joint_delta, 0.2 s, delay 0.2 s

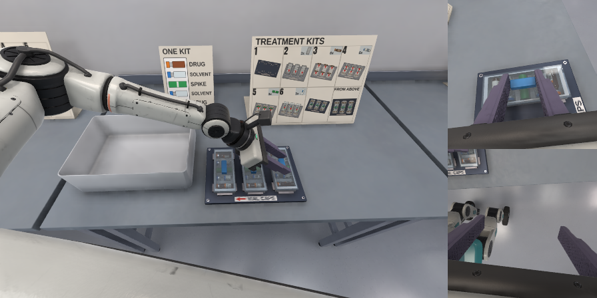R joints 147 73 -105 119 -54 115 -127, 290 -329 322, 0 0 -100, 0 -100 0, 128. L joints 88 24 -111 100 86 -20 -3, 455 -111 56, 14 -74 -66, -98 -19 0, 43. Torso joints 388. Base. Head 10 52. Camera 144 13 490, 60 11 -79, 17 -98 0

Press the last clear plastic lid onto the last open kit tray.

R500500500501499500500500 L495501500498500504494489 B500500500
